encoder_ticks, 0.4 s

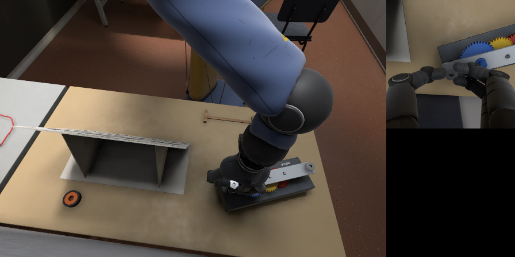R joints 14 102 -34 96 -69 9 63, 483 -851 922, 1 0 -100, 86 50 1, 12, tips 0 -20 158, 15 14 160, -15 16 160. Torso joints 721. Base. Camera 465 -1059 1472, -29 45 -85, 80 59 4
2206,3207,1666,3140,1262,2153,2761,12,0,-20,158,15,14,160,-15,16,160,721,0,0,2048

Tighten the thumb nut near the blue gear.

2243,3194,1648,3141,1240,2136,3149,0,0,-14,155,15,11,158,-15,12,158,721,0,0,2048
